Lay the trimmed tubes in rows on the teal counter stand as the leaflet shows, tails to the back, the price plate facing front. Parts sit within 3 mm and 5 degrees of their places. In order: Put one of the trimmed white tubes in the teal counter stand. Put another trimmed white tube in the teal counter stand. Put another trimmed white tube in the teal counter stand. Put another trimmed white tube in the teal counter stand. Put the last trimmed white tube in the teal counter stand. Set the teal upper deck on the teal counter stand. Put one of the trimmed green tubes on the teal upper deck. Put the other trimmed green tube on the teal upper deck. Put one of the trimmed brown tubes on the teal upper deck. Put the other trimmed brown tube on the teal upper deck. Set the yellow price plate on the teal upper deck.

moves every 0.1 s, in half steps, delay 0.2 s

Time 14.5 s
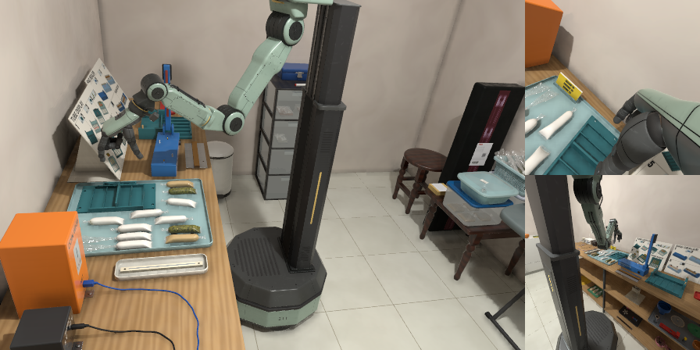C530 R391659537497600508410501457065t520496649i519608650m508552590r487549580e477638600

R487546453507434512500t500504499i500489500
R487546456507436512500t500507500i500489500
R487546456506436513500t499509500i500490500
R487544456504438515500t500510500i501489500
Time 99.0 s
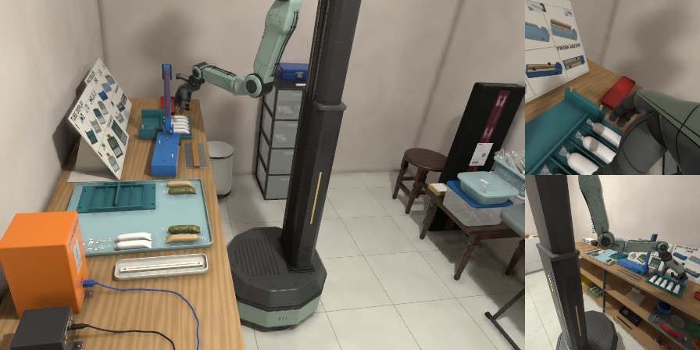C530 R411676721475596486462503592083t519504649i531605650m508605650r487549579e510619650

R552480387499490496500t500510500i500490500m500489500
R544482381501496489500t500510500i500489500m500490500
R536484380503500487500t500510500i500489500m500490500
R526486393504500486500t500509500i500489500m500489500
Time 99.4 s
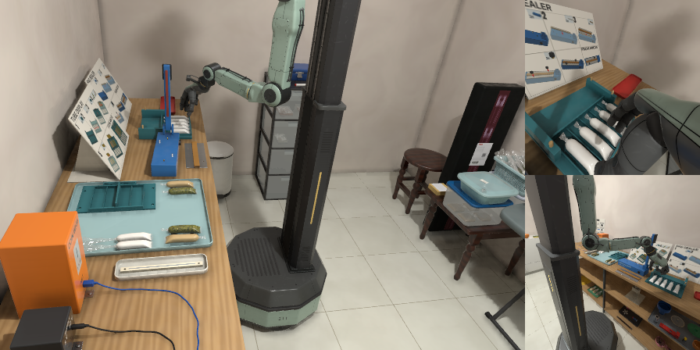C530 R423672696479597485456504589056t519517649i531592650m508591650r487549579e528621637

R521488403504500486500t500510500i500490500m500489500
R516488406504500486500t500510500i500494500m500495500
R512486407507498486500t500503500i500498500
R509486407507494486500t501505499i500495499m500496499r500500499
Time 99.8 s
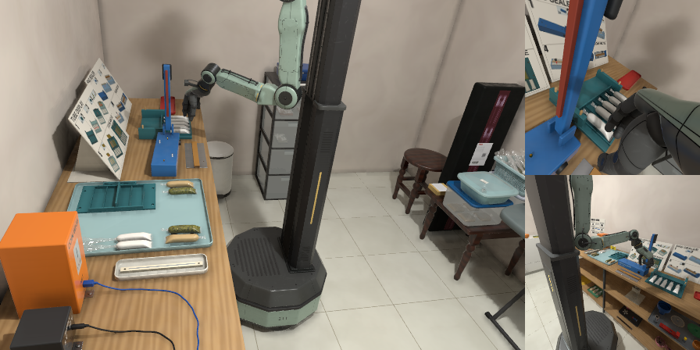C530 R428668674488599490457504590031t519529649i531579650m508579650r487549579e537620636

R505488405505490488500t500502500i500498500m500498500r500500501
R501490403507488489500t500505500r500500501
R491490398508482488500t500507499i499497499m500497499r500500499
R480490392508476488500t500501500i500500499m500499500r500500499
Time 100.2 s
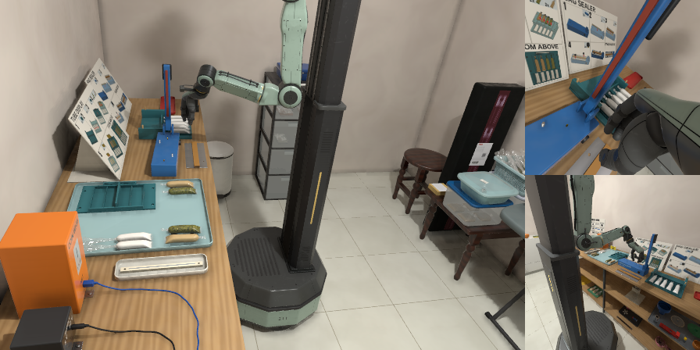C530 R430665653497600497452501587025t520533649i531577650m508577650r487549580e536620640

R468488389508470488500t499500500i500501500m500501500r500499500
R458486392511464488500t500499501r500500501
R453486396511462488500m500501500
R450486399511462488500
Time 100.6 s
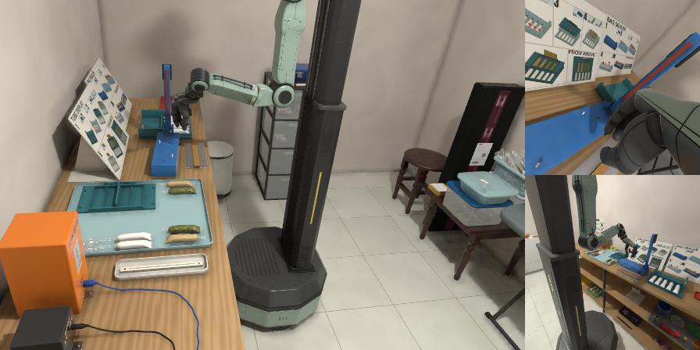C530 R424663630505600507433498575022t519535649i531577650m508577650r487548580e524621638

R450488399511462491500
R450492396512460493500
R452492395513460494500
R453488393513460497500
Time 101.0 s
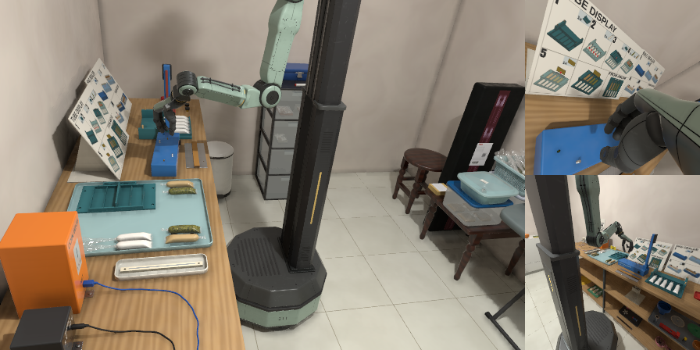C530 R414660608509598519414497552022t520536649i531577650m508577650r487548580e510619629

R451486393513460497500
R449486394514460499500
R449488394516460500500
R452492395514460501500
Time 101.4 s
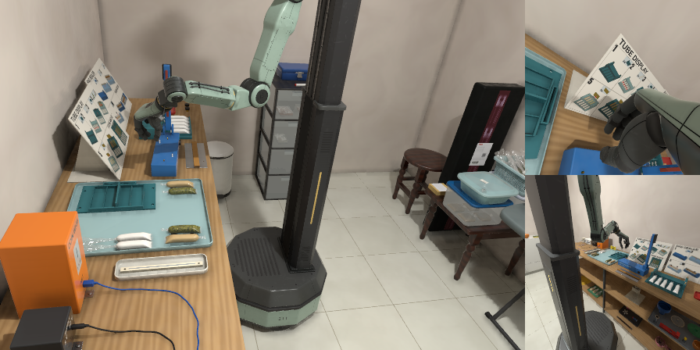C530 R403658585504594533403495523022t520536649i531577650m508577650r487548580e498615617

R452494395513460503500
R449494397514460504500
R451496403514462504500
R460504417511466504500
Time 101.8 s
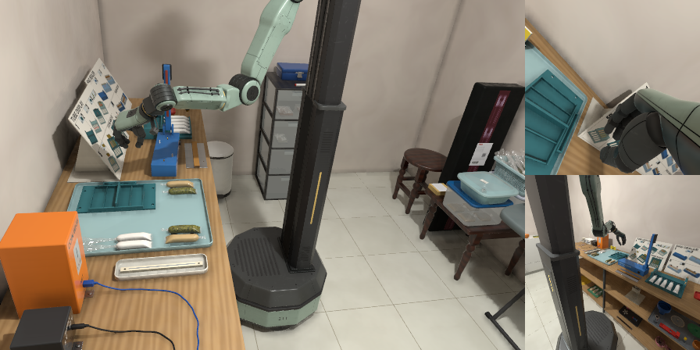C530 R391656562491589544400494492022t520536649i531577650m508577650r487548580e489607603

R472514438507474505500
R486522467501486504500
R495522488500494503500
hold
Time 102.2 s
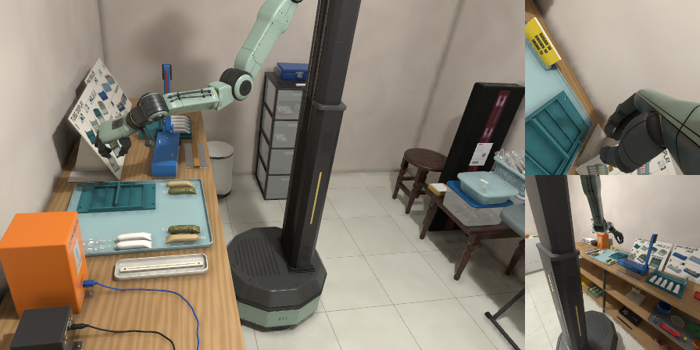C530 R385659548481585548404493473022t520536649i531577650m508577650r487548580e483602595

hold
hold
R500502500
R500508500e501508502
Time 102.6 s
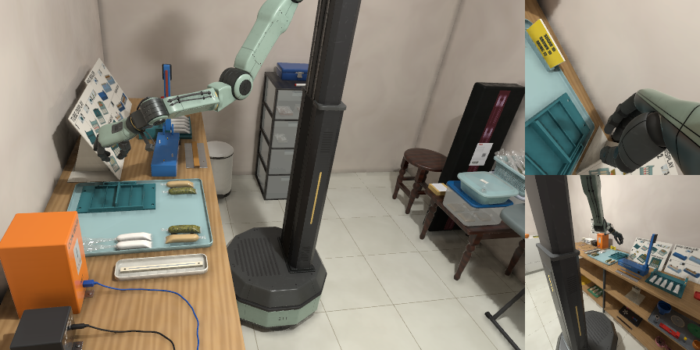C530 R384660548480585548404492473022t520536649i531577650m508577650r487548580e484602595

R500520500e501520502
R500534500e501534502
R500544500e500542500
R500554500e500542500
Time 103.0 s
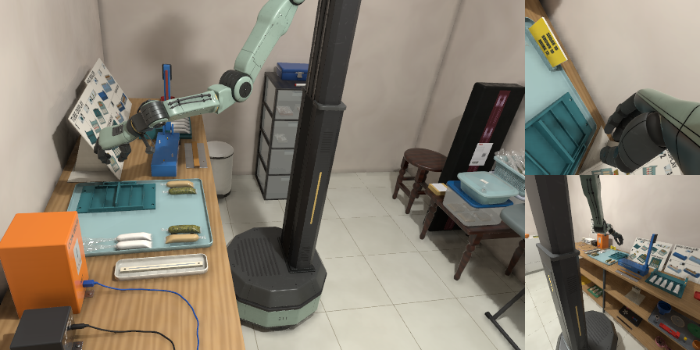C530 R384665548480585548404492473022t520536649i531577650m508577650r487548580e484606595

R500548500e500540500
R500538500e500540500
R500538500e500540500
R500540500e500542500
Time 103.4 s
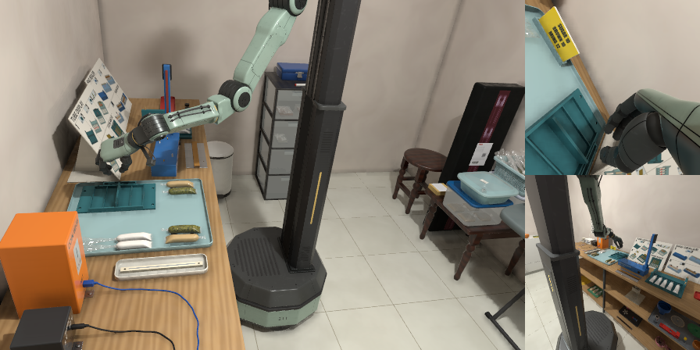C530 R384675548480585548404492473022t520536649i531577650m508577650r487548580e483615595

R500542500e501542502
R500542500e501542502
R500540500e501542502
R500532500e501542502
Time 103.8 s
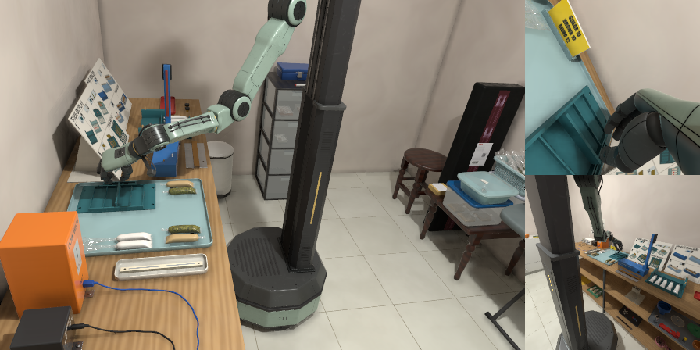C530 R384686548480585548404492473022t520536649i531577650m508577650r487548580e483624595

R500518500e501534502
R500506500
hold
hold
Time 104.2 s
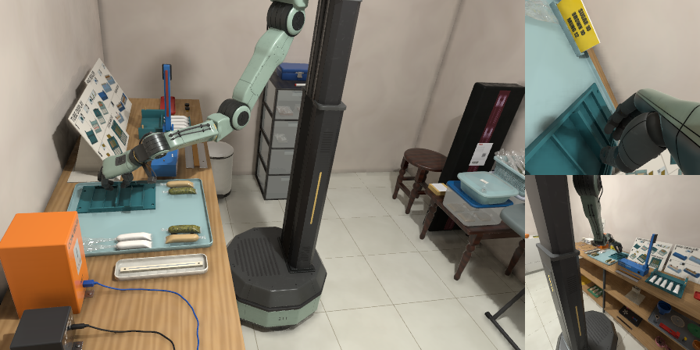C530 R384689548480585548404492473022t520536649i531577650m508577650r487548580e484631595

hold
hold
R502520499
R503540500
R500540500
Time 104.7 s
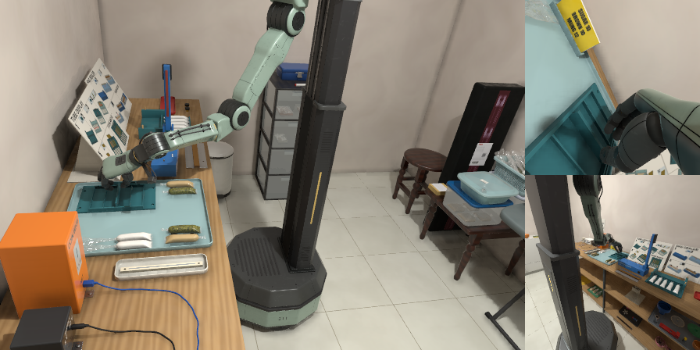C530 R384690548480585548404492473022t520536649i531577650m508577650r487548580e483631595

R500530500
R500516500
hold
hold
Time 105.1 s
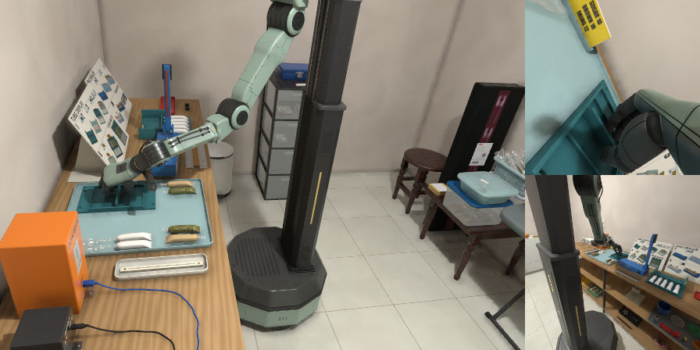C530 R385698548480585548404492473022t520536649i531577650m508577650r487548580e483630594

Rt500503499i500499500m500499500
R500500500t500507499i500496500m500495500
Rt500506500i500496500
Ri500495500m500495500
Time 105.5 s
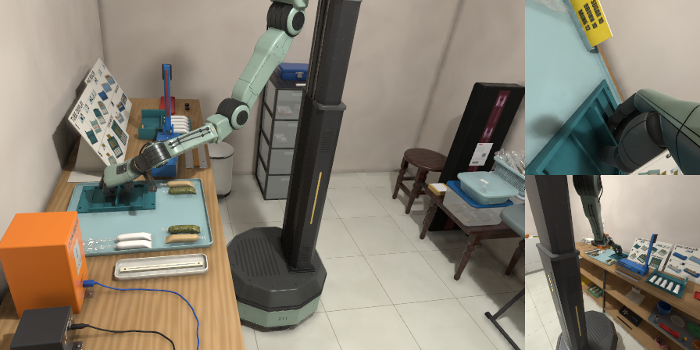C530 R385698548480585548404492473018t520539648i530576650m508575650r487548580e483630594

Rt500503500i500495500m500495500
R498500501t500505500i500495500m500495500
Ri500495500m500495500
Rt500504500i500494500m500495500
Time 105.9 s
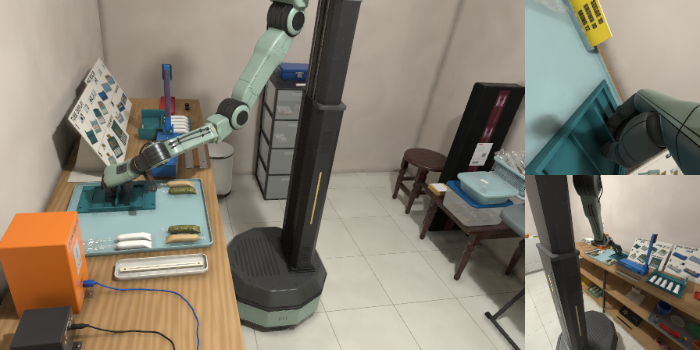C530 R384697548479585548404492473006t520544649i530570650m508569650r487548580e483630594

Rt500499500i500494500m500500499
R501502502t500503499i500498499m500498499
Rt500509497i499498498m499496498r500500498
R501502502t501515495i499496498m499494498r500500496
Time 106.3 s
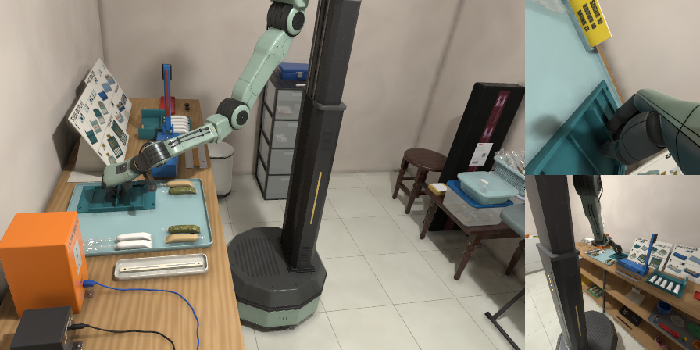C530 R384697548479586548404492473004t520544649i531566651m508567650r487548580e483630594

Rt501515495i499494498m499494497
R498500501r500500496
R498498501r500500497
R498494501r500500497
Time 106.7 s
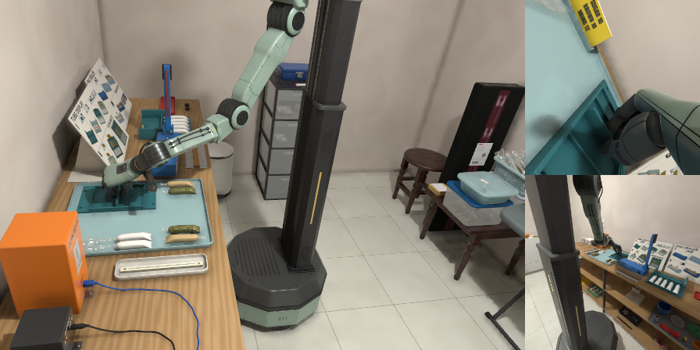C530 R385697548480585548404492473001t520546649i531566650m508566650r487549575e483630594

R497486500r500501497
R500478500t501510497i499496498m500495498r500501497
R503472500r500501497
R503468500r500501497
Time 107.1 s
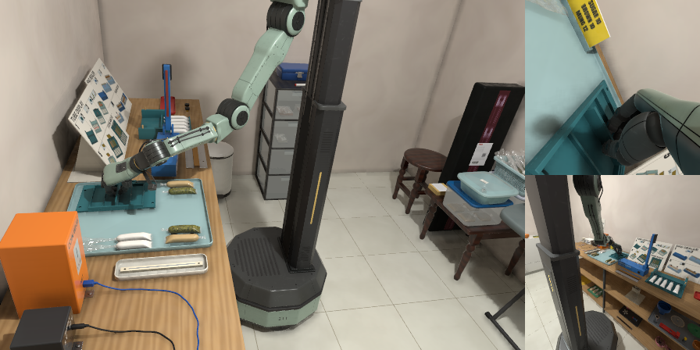C530 R384695548480586548404492473002t520546649i531566650m508566650r487549571e483631595

R500468500t501512496i499495498
R500480503t501513496i499494498m500494497r500501498
Rt501514496r500501499
R500498500m499493497
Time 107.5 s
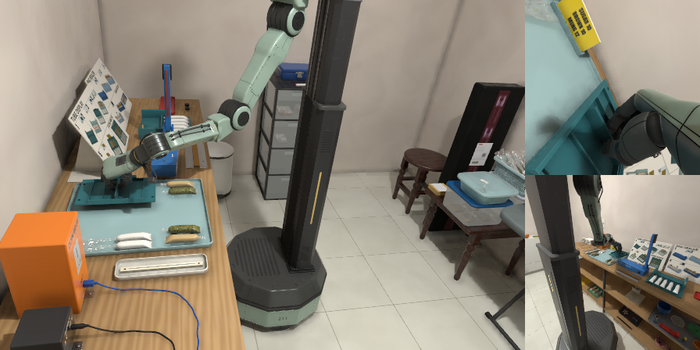C530 R385689548480586547404492473002t520546649i531567650m508566650r487551568e484631596

hold
hold
hold
R505484503500496500500
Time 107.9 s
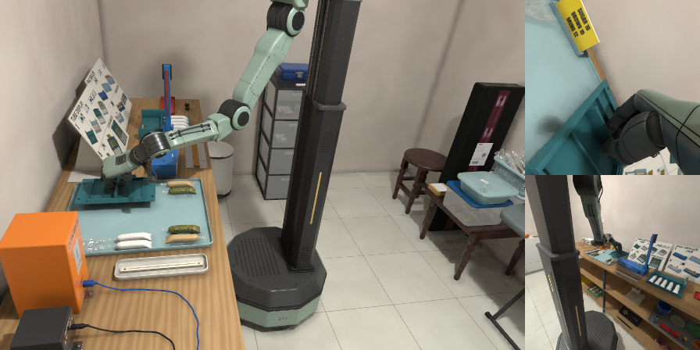C530 R385689548480585548404492473001t520546649i531567650m508567650r487551568e484631596

R511468507500492497500
R524458516502486496500
R538454523503480495500
R544456531503476495500
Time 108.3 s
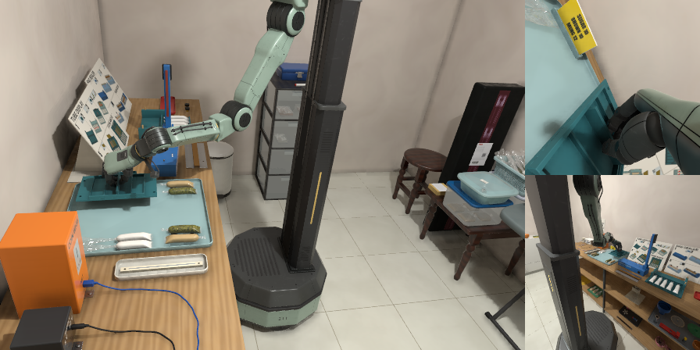C530 R387683550478586547406494466001t520546649i531567650m508567650r487551568e487635600

R547460539502474493500
R551466546502472493500
R554468556502470493500
R556472568502472493500
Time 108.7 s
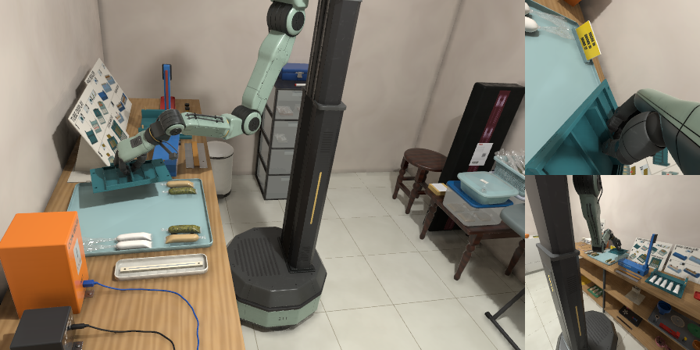C530 R398674558472586543415498448001t520546649i531567650m508566650r487551568e497643612

R554476578501474494500
R550480583498476494500
R550484589498478494500
R550488591499482493500
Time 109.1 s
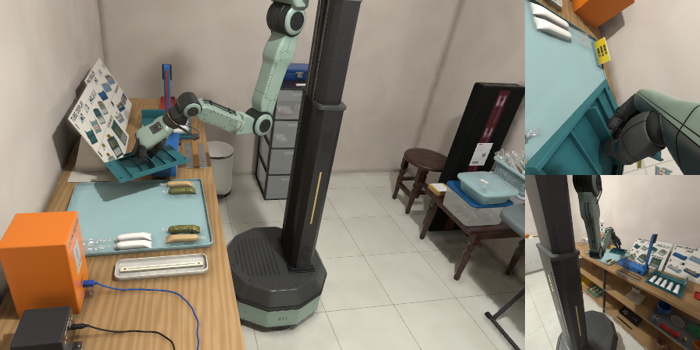C530 R410668574467588535428501431001t520546649i531567650m508566650r487551568e510648627

R548490593501486492500
R547490591501488492500
R544494594501490492500
R542496598502490493500
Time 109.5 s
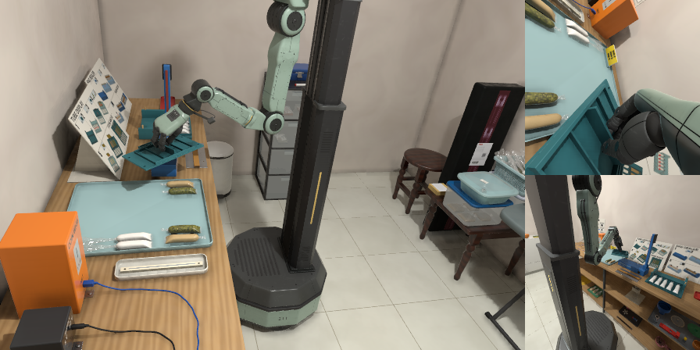C530 R420666594467589530438503422001t520546649i531567650m508566650r487551568e523650638

R541492596502492493500
R539490595502494493500
R538490590505494493500t500513495m500492496
R538492583503494495500
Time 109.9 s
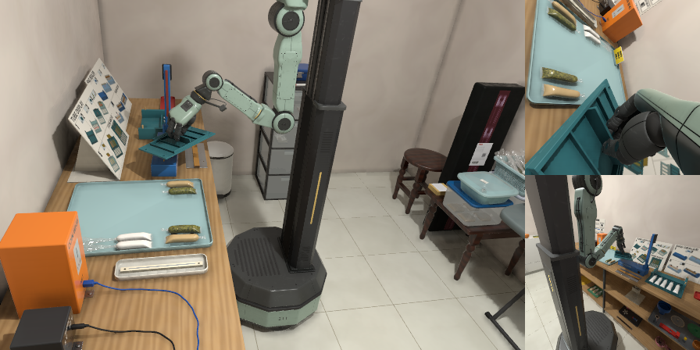C530 R430664615468591527444505417001t520546649i531567650m508566650r487551568e534650640

R535494580503494495500
R533494581503496495500
R531494581503496495500
R535498583506498495500
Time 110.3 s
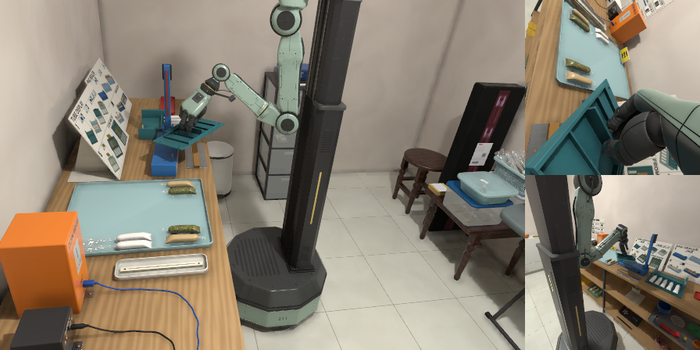C530 R438662633469591527449508415001t520546649i531567650m509566650r487551568e539649636

R537502586508500494500
R537502589511502494500
R535502593511506494500
R529502598512508493500
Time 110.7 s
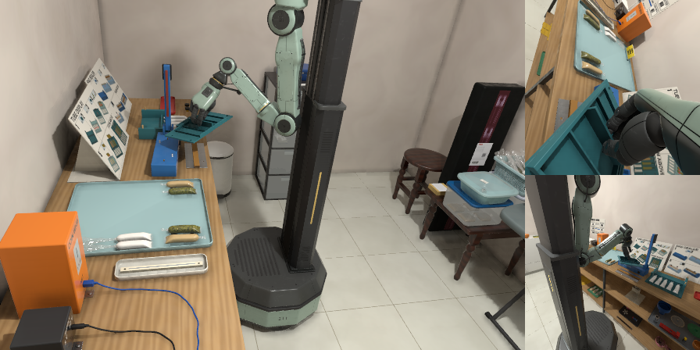C530 R447662655472591531450514415001t520546649i531567650m509566650r487551568e538649632

R520502603513508494500
R510504603513506497500
R500504601512502498500
R479500597511498501500
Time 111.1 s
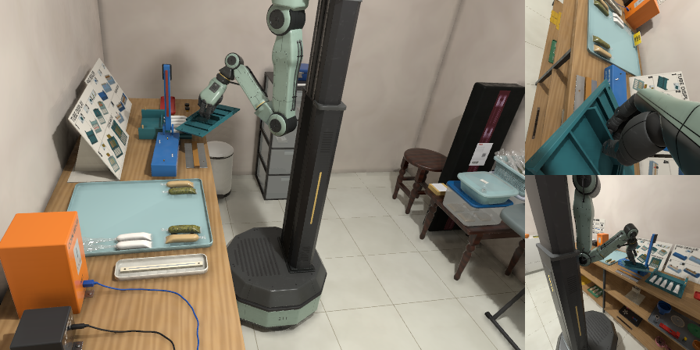C530 R451662674474589539447521418001t520546649i531567650m509566650r487551568e531650633

R457496593509494505500
R441494585505490509500
R433492576502486509500
R430492566500482510500
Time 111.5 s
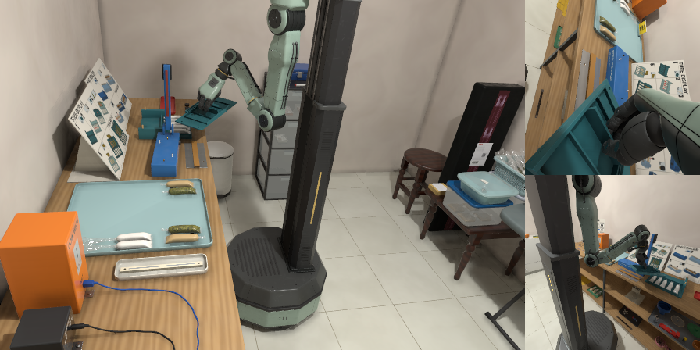C530 R442662695468585542451523416001t520546649i531567650m509566650r487551568e519650645

R425492557499480511500
R420492551499478511500
R417490548498476510500
R415490539496474508500
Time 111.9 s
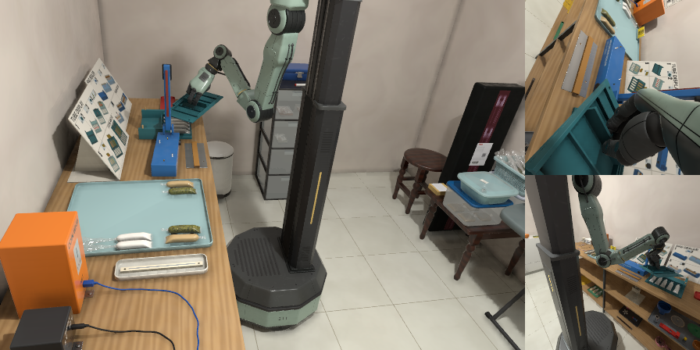C530 R425660708456583535463519409001t520546649i531567650m509566650r487551568e506646661

R415488532494472508500
R417486522492470506500
R422482515491468505500
R430482509488470502500
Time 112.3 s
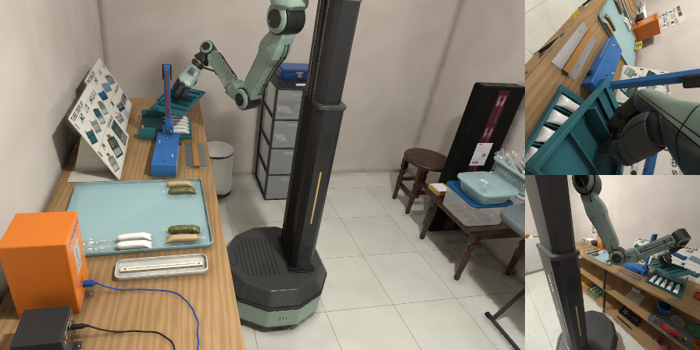C530 R406658715446582520483513402001t520546649i531567650m509566650r487551568e491637676

R437484503489472499500
R443486500489472499500
R452490498489474496500
R459494495489478496500
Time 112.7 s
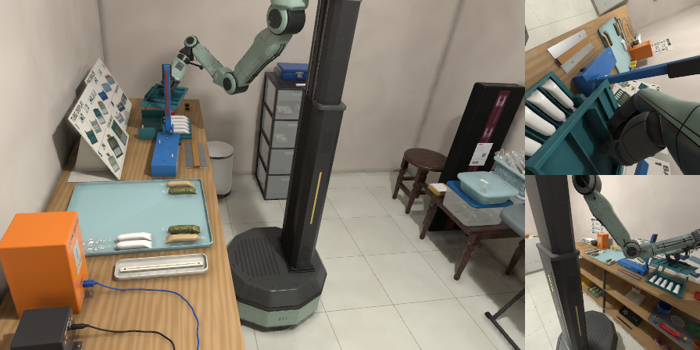C530 R391655715444583499506503400001t520546649i531567650m509566650r487551568e476623687

R464496494490480498500
R468498496493484498500
R473502496495488497500
R483510496497492497500
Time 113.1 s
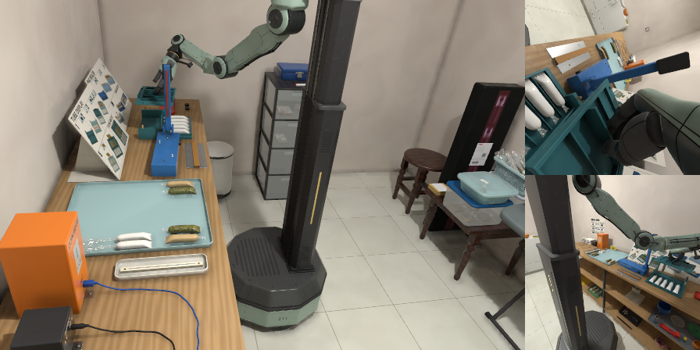C530 R382655713447583484522495403001t520546649i531567650m509566650r487551568e464609694

R490516498499496498500
hold
R500500500
hold
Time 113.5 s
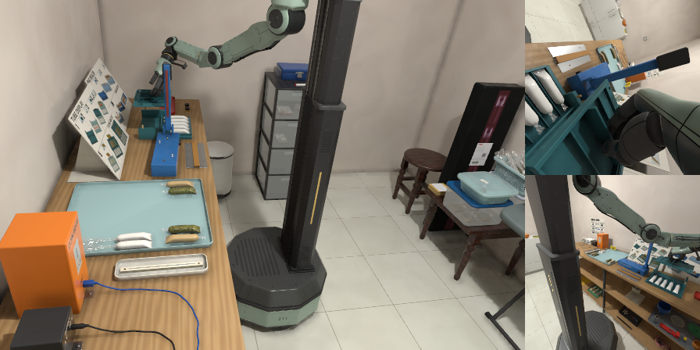C530 R380657712449584480526493404001t520546649i531567650m509566650r487551568e460602696

hold
R500504500
R500516500e502518499
R502530499e502536499
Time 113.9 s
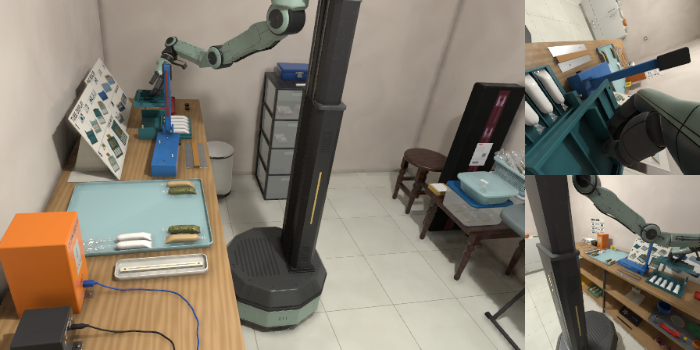C530 R380658712449584481525493404001t520546649i531567650m509566650r487551568e460603696

R502544499e502542499
R500548500e500538500
R500544500e500538500
R501538502e500540500
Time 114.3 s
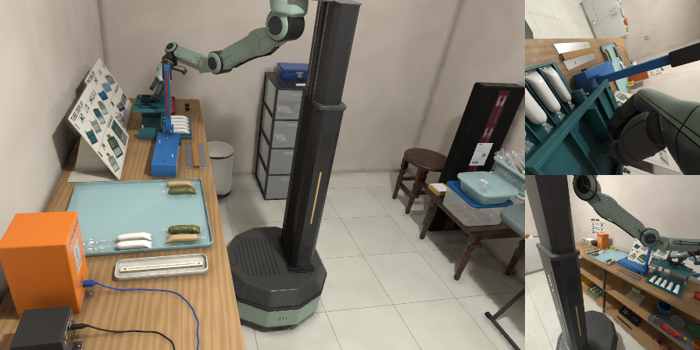C530 R380667712449584480525493404001t520546649i531567650m509566650r487551568e460611696

R501538502e500542500
R500536500e502544499
R500526500e502544499
Rt500512496m499492495
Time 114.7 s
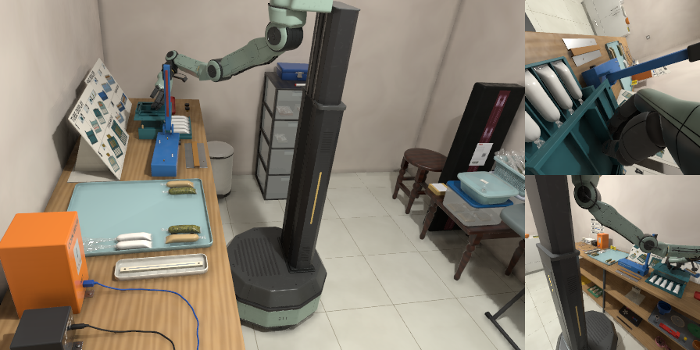C530 R380676712449584481525493404001t520546649i531567650m509566650r487551568e460620696

hold
hold
hold
hold
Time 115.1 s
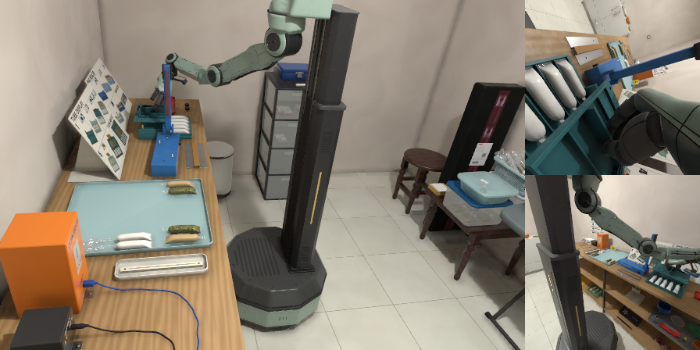C530 R380677713449584481525493404001t520546649i531567650m509566649r487551568e460623696

R499504496507498499500
R499508493513498500500
R501504494
R502500499503500500500
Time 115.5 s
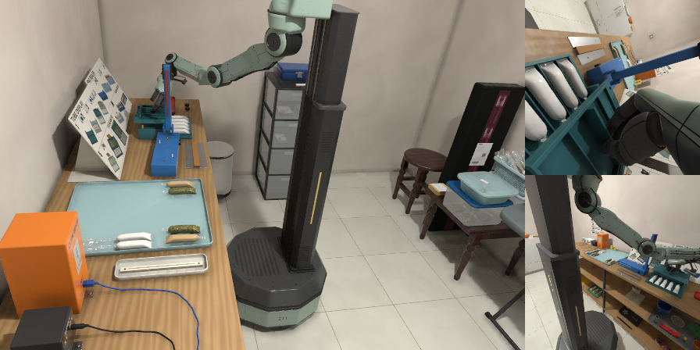C530 R380679712450585484526498404001t520546649i531567650m509566649r487551568e461625694

hold
hold
R501504502
R501508502502500499500
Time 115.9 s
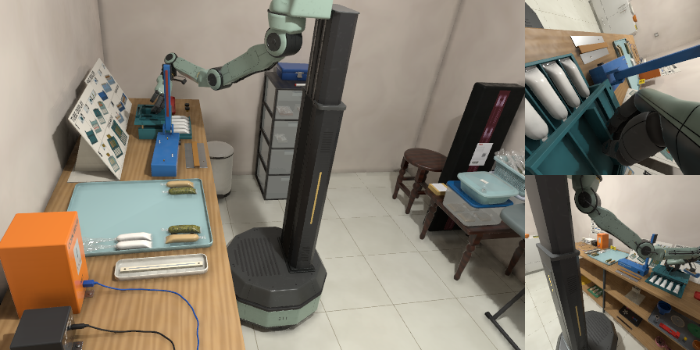C530 R380679712450585485526499404001t520546649i531567650m509566649r487551568e461626693

R500510500
R500508500
R502506499
hold
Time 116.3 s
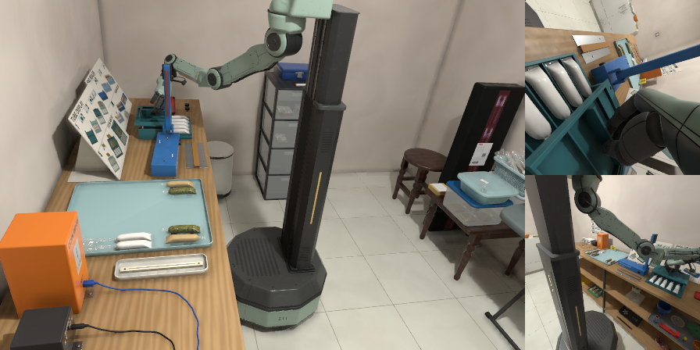C530 R380681712450586486526499404001t520546649i531567650m509566649r487551568e461626693

hold
hold
R500504500
R498510501
R500510500
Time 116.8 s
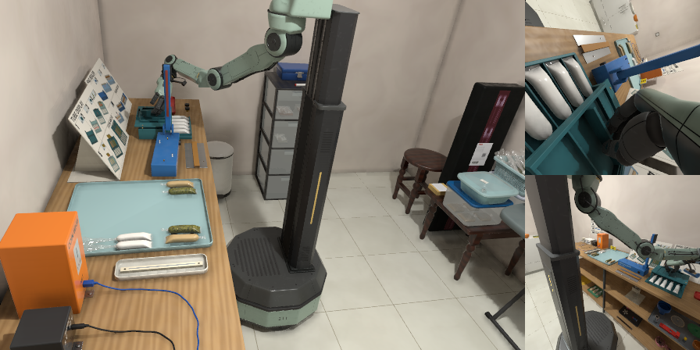C530 R380682712450586486526499404001t520546649i531567650m509566649r487551568e461626693

R500506500
hold
hold
Rt500510497i499495499m499494498
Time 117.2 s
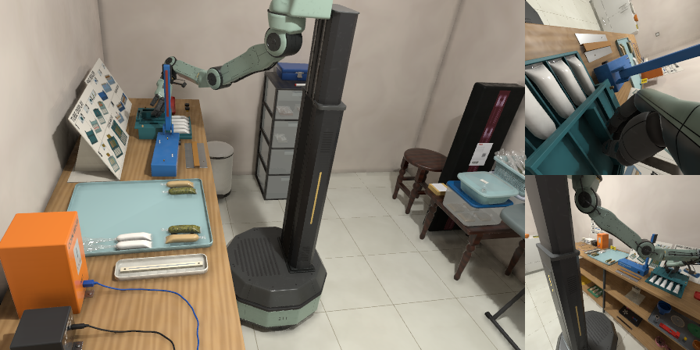C530 R380684712450586486526499404001t520546649i531567650m509566649r487551568e460626693

Rt500503499i500498499m500498499
Rt500499500i500501500m500500499
Rm500501500
Rt500499500i500501500m500501500
Ri500501500m500501500
Rt500497500i500503500m500503500
Rt500494500i500506500m500506500r500499503
Rt500491500i500508500m500509501r500498507
Rr500497508
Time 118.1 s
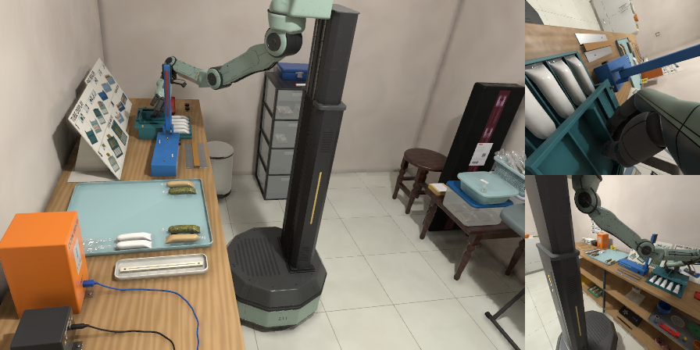C530 R380683712450586486526499404009t520542649i531570650m509569649r487551568e461626693

Rm499504500r500499507
Rr500500505
Rr500500503
Rt499500500
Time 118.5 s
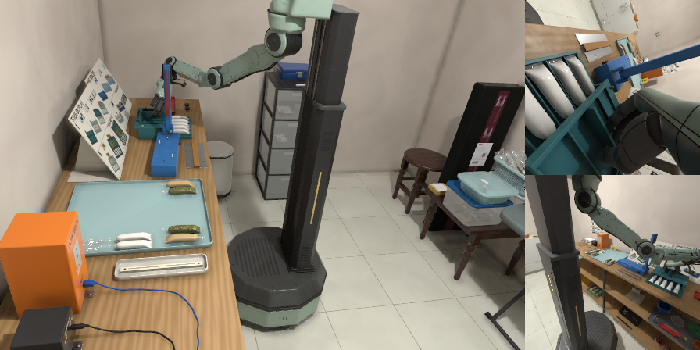C530 R380683712450586486526499404024t520535649i531577650m508577650r487549577e461626693

R500498500r500500501
R502482499
R502462499
R502460499
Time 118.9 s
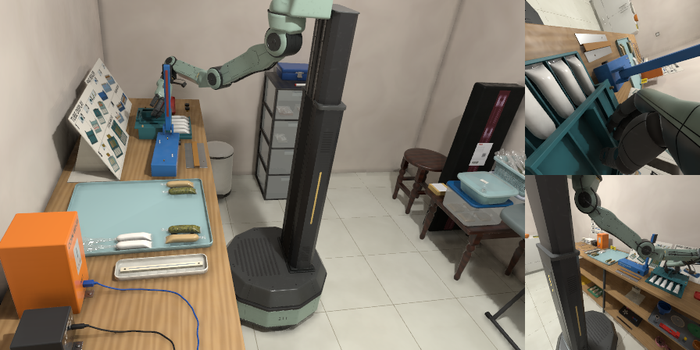C530 R380682712450586486526499404024t519534649i531577650m508578649r487549580e461626693

R500466500
R500482500
R500494500
hold
